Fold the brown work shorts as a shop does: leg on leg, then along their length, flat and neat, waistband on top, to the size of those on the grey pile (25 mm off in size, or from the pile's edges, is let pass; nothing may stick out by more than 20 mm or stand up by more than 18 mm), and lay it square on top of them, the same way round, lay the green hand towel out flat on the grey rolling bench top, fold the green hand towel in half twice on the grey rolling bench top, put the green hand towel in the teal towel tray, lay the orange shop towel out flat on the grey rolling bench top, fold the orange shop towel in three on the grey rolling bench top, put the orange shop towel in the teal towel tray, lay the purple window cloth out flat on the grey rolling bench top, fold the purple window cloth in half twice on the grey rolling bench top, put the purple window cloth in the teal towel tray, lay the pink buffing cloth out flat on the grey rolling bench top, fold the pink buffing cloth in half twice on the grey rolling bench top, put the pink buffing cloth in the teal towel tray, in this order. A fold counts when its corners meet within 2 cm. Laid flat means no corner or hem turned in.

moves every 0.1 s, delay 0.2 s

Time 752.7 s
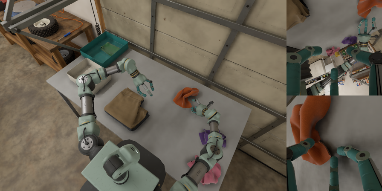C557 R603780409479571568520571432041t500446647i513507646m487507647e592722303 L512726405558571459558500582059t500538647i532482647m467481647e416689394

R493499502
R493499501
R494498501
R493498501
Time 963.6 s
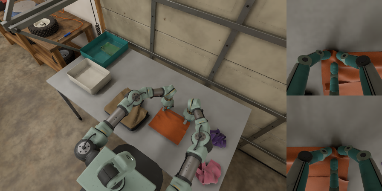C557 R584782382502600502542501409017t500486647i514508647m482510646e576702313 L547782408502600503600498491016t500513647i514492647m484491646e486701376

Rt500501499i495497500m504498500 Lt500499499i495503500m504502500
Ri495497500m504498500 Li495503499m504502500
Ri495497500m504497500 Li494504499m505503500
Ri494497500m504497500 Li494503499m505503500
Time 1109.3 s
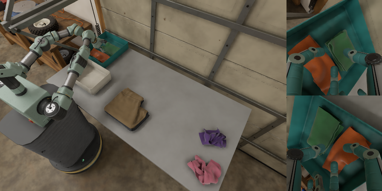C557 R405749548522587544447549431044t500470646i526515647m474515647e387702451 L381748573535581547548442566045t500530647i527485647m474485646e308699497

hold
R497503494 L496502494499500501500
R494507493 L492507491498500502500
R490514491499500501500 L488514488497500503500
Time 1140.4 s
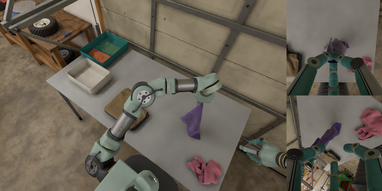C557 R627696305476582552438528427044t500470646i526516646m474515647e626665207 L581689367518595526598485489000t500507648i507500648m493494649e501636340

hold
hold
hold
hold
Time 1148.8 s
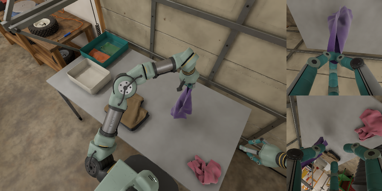C557 R627696305476582552438528427044t500470646i526516646m474515647e626665207 L565674382530594516405528512000t500507648i507501648m494493649e482630346

R470511523504506498500
R462514528504507497500
R457516532504508497500
R454517534505508496500
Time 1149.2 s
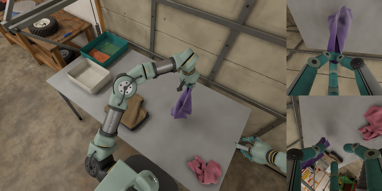C557 R619699311481581556435533432044t500470646i526516646m474515647e627666210 L565674382530594516405528512000t500507648i507501648m494493649e482630346

R455517534505508496500e499491533
R456515533505508496500
R457513533505508497500
R458512532506508496500 L498498499
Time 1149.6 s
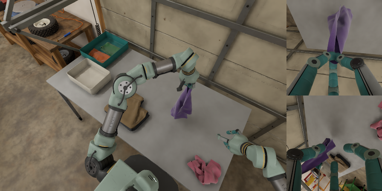C557 R606705322490578561431539439044t500470646i526516646m474515647e627664217 L565674382530594516405528512000t500507648i507501648m494493649e482630346

R458514531505509496500
R456514531504510494500
R453514531504510493500e477486569
R452513532504510491500
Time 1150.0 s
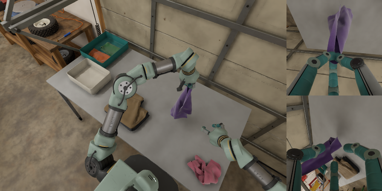C557 R589711335502574567427546450044t500470646i526516646m474515647e623659239 L565674382529594516405528512000t500507648i507501648m494493649e482630346

R453513531503511491500
R454513532503511491500e453490574
R455512533503511492500
R459510531503510492500
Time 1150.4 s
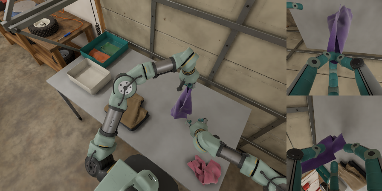C557 R573717347518571568426556462044t500470646i526516646m474515647e609653266 L565674382530594516405528512000t500507648i507501648m494493649e482630346

R464508527503509493500
R471506521502507494500
R478504515502505495500e465500529
R488501508501503497500
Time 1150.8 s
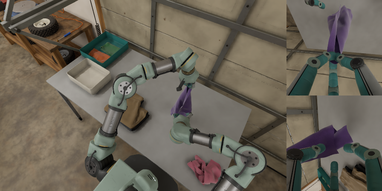C557 R558721358533566568428564473044t500470646i526516646m474515647e590652285 L564674383530594516405528512000t500507648i507501648m494493649e482631346

hold
hold
hold
R500499498
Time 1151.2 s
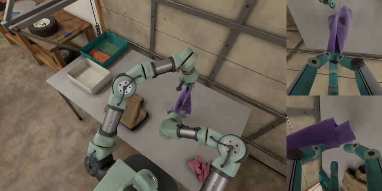C557 R554722362538564567430567476044t500470646i526516646m474515647e585651289 L564674383530594516405528512000t500507648i507501648m494493649e482630346

hold
hold
R500499498
hold
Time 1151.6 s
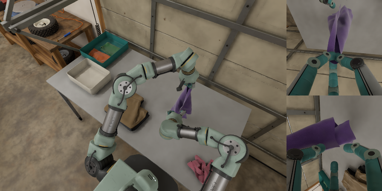C557 R554722361538564567430567476044t500470646i526516646m474515647e585651289 L564674383530594516405528512000t500507648i507501648m494493649e482630346

hold
hold
hold
hold
hold
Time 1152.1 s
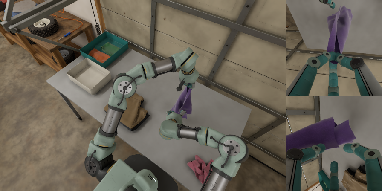C557 R554722361538564567430567476044t500470646i526516646m474515647e585652289 L564674382530594516405528512000t500507648i507501648m494493649e482630346

hold
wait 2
R502501502
R504503506
R507507511
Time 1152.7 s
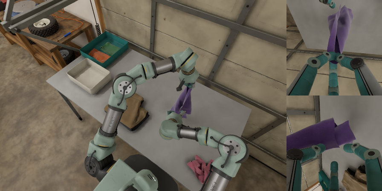C557 R554722361538564567430567476044t500470646i526516646m474515647e585652289 L564674383530594516405528512000t500507648i507501648m494493649e482630346

R509510514
R509512515500500501500
R509511514
R507509511
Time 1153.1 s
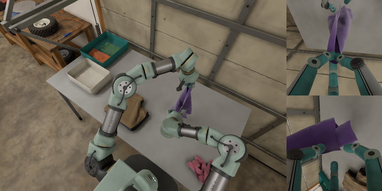C557 R557725366538564567429567476044t500470646i526516646m474515647e586656291 L564674383530594516405528512000t500507648i507501648m494493649e482630346

R505507508
R502504504
hold
hold
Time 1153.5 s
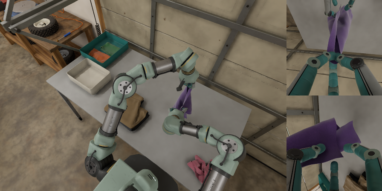C557 R559729370537564567429566476044t500470646i526516646m474515647e587660292 L564674383530594516405528512000t500507648i507501648m494493649e482630346

hold
Rt500504500i496497500m504497500
hold
Rt500504500m505497500
Rt500504500i496498500m505497500
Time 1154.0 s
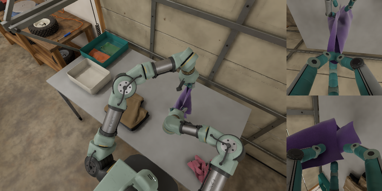C557 R559729371537564567429566476039t500473646i524514646m476513647e587660292 L564674383530594516405528512000t500507648i507501648m494493649e482630346

Rt500504500i496498500m505498500
Rt500504500i496498500m505497500
Rt500504500i496498500m505497500
Rt500504500i496498500m505497500
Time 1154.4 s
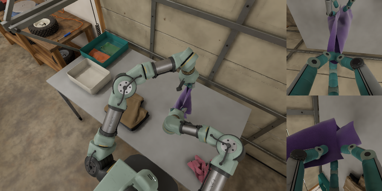C557 R559729371537564567429566476028t500478646i520511646m482511647e587660292 L564674383530594516405528512000t500507648i507501648m494493649e482630346

Rt500504500i496497500m505497500
Rt500504500i496497500m505497500
Rt500504500i496497500m505497499
Rt500504500i496498500m505497499
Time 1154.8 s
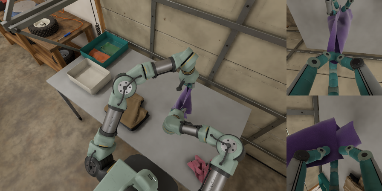C557 R559729371537564567429566476017t500483646i515509647m487507647e587660292 L564674383530594516405528512000t500507648i507501648m494493649e482630346

Rt500504500i496498500m505497500
Rt500504500i496498500m504498500
Rt500504500i496497500m504498500
Rt500504500i495497500m505497500
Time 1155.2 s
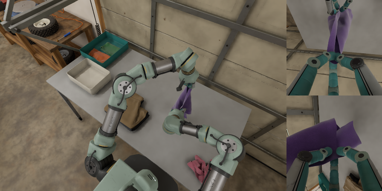C557 R559729371537564567429566476006t500487646i511506647m493504647e587660292 L564674383530594516405528512000t500507648i507501648m494493649e482630346

Rt500505500i495497500
Ri494497499m506497499
Rt500507499i493496498m503498498
Rt500503499i495498498m504497498
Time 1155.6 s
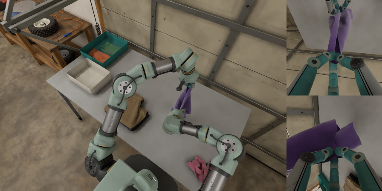C557 R559729371537564567429566476003t500489648i509505648m494504649e587660292 L564674383530594516405528512000t500507648i507501648m494493649e482630346

Rt500507497i491495495m509494495
Rt500510495i487492492m514491492
Rt500513493i484491490m517490490
hold
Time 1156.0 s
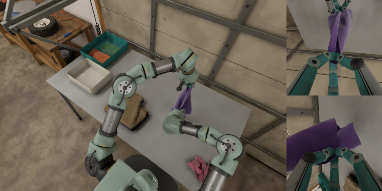C557 R559729371537564567429566476001t500490648i508505649m494504649e587660292 L564674383530594516405528512000t500507648i507501648m494493649e482630346

hold
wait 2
R504498498499499499500 L499499501
R509496498497496497500 L498500504500501499500
R517495498496493495500 L497502508501503498500
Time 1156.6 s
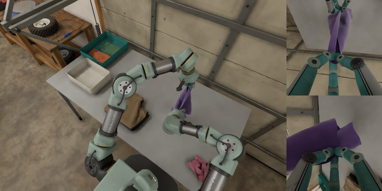C557 R560729371537564567429566476001t500490648i508504649m495503649e587660292 L564674383530594516405528512000t500507648i507501648m494493649e482630346

R521493497494490494500 L497503510501504496500
R525492497493488493500e517492483 L496503513502504496500
R525489497492486492500 L496504514502505496500
R527488498492485491500 L496504515502505496500
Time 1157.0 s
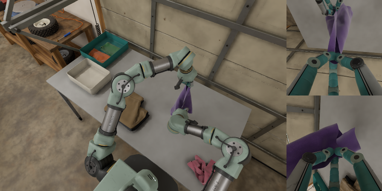C557 R567727370535566566437569463001t500490648i508504649m495503649e592658287 L564675387534593516406531516000t500507648i507501648m494493649e479632349

R526487499492485491500 L497505515501505495500
R527488500491486491500 L498504516501505495500
R527486501491486491500 L498505515502505496500
R526485501491486491500 L497504516502505496500
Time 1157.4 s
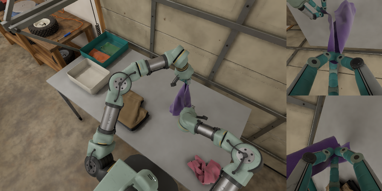C557 R576724370530570565454570446001t500490648i508504649m495503649e598654281 L563677393540590515409536523000t500507648i507501648m494493649e476635353

R526483501492485491500 L497504516502505496500
R524482503492485491500 L497503517502504495500
R523482506492485491500 L497503516502504495500
R521480507491486491500 L496504516502505495500
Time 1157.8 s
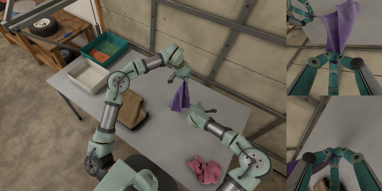C557 R586718371527573563473568432001t500490648i508504649m495504649e600651275 L562679400545588515413540529000t500507648i507501648m493493649e474639357

R521478507491486491500 L496504516502505495500
R520476507491486491500 L496504515502505496500
R520474508492485491500 L497504514502505496500
R518472509492485491500 L497503514502505496500
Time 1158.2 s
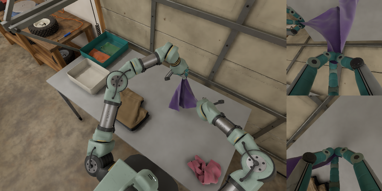C557 R594711375524577559494562421001t500490648i508505649m495504649e600648274 L561681406551585514418544535000t500507648i507501648m493493649e471643361

R517471511492485491500 L497504515502505495500
R514471513491485490500t500512494 L497504516502505495500
R513471514491485490500 L497504516502505495500
R510472515491485490500 L498504516502505496500
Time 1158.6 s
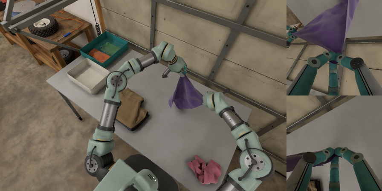C557 R600701379522581555515552416000t500490648i508504649m495504649e597647277 L560683412557581512423548542000t500507648i507501648m493493649e470648364

R510472516492486491500 L498504516502504496500
R509473515492486492500 L498504515502504496500
R509474514493488492500 L498503512502504496500
R507479510494490493500m515490490 L497502510501503497500
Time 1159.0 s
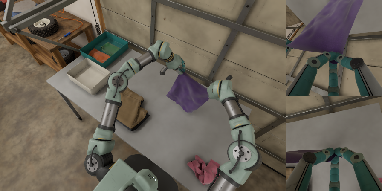C557 R604693385522584550533542416000t500490648i508504649m496504649e591648282 L560684418561579511427550547000t500506648i507501648m493493649e471651365

R505484506496493495500 L497502506501502498500
R503490501498495497500 L498500502
R501495498
hold
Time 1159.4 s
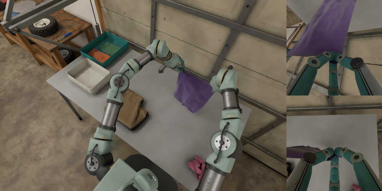C557 R606686390522586547547532418000t500490648i508504649m496504648e578653294 L559686422564576509431552550000t500506648i506501648m493493649e472655367

hold
hold
hold
hold
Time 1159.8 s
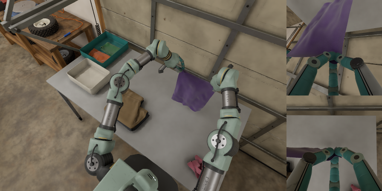C557 R606685390523585547548532418000t500490648i508504649m496504648e577653295 L559685422564576510431552550000t500506648i506501648m493493649e472655367

hold
hold
L500499495
hold
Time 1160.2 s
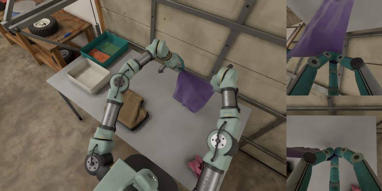C557 R606685390523585547548532418000t500490648i508504649m496504648e577653295 L559686422564576510431552550000t500506648i506501648m493493649e472655367

L500498495
hold
hold
hold
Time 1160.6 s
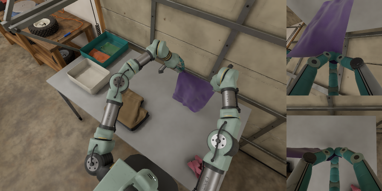C557 R606685390523585547548532418000t500490648i508504649m496504648e577653295 L559685422564576510431552550000t500506648i506501648m493493649e472655367

hold
hold
hold
hold
